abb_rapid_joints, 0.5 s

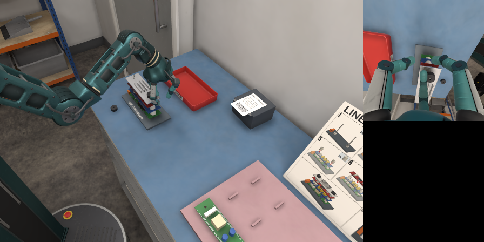R joints -45 27 91 -20 -83 -152, 457 327 131, 0 1 -100, -97 -24 0, 35, tips 0 -29 153, 25 15 153, -16 9 149. Torso joints 782. Base. Camera 556 -391 790, -2 67 -74, 100 2 -1
MoveAbsJ [-45.2,27.4,90.6,-19.7,-82.6,-152.2], vmax, fine, tool0;
g_MoveTo 34.8;
Set_thumb [0.0,-29.1,152.7];
Set_index [25.2,14.5,152.6];
Set_middle [-16.4,9.5,149.3];
Set_torso [782.0];
Set_base [0.0,0.0,0.0];

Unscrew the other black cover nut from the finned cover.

MoveAbsJ [-48.1,27.4,89.8,-21.3,-83.0,-149.7], vmax, fine, tool0;
g_MoveTo 50.1;
Set_thumb [0.0,-29.2,152.7];
Set_index [25.6,14.2,152.7];
Set_middle [-35.5,20.2,155.1];
Set_base [-0.1,0.0,0.1];
